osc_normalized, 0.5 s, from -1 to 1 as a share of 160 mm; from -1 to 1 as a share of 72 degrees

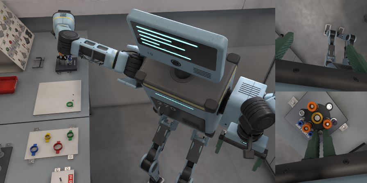R -3 -785 86, 20 3 -98, 20 -98 1, 9. L 319 292 244, 0 0 -100, 0 -100 0, 110. Base. Camera 909 260 951, -65 -38 -66, -53 85 3

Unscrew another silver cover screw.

[0.000, -0.002, 0.002, -0.004, 0.003, 0.021, 0.56, 0.000, 0.000, 0.000, 0.000, 0.000, 0.000, -1.00, 0.000, 0.000, 0.000]
